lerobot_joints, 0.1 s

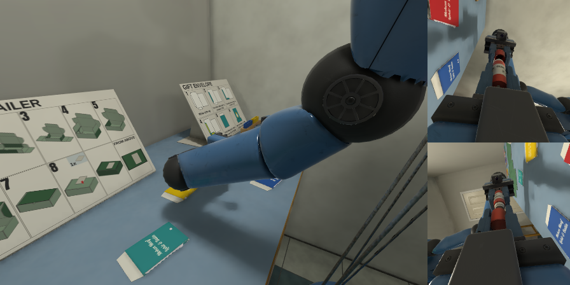R joints 6 7 56 87 -96 -27, 429 -32 120, 0 100 0, 0 0 -100, 26. L joints 6 7 56 87 -95 -27, 428 32 119, 0 -100 0, 0 0 100, 24. Torso joints 746. Base. Camera 126 468 321, 65 -68 -35, -73 -69 -2
{"right_j1.pos": 6.4, "right_j2.pos": 7.4, "right_j3.pos": 56.1, "right_j4.pos": 87.2, "right_j5.pos": -95.7, "right_j6.pos": -26.6, "right_grip.pos": 28, "left_j1.pos": 6.4, "left_j2.pos": 7.1, "left_j3.pos": 56.3, "left_j4.pos": 87.1, "left_j5.pos": -95.5, "left_j6.pos": -26.7, "left_grip.pos": 26, "t1.pos": 746.4, "forward.pos": 0.0, "left.pos": 0.0, "turn_left.pos": 0.0}

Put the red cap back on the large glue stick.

{"right_j1.pos": 5.9, "right_j2.pos": 7.4, "right_j3.pos": 56.0, "right_j4.pos": 87.4, "right_j5.pos": -95.3, "right_j6.pos": -26.7, "right_grip.pos": 0, "left_j1.pos": 6.5, "left_j2.pos": 7.1, "left_j3.pos": 56.3, "left_j4.pos": 87.1, "left_j5.pos": -95.5, "left_j6.pos": -26.7, "left_grip.pos": 0, "t1.pos": 746.4, "forward.pos": 0.1, "left.pos": 0.0, "turn_left.pos": 0.0}
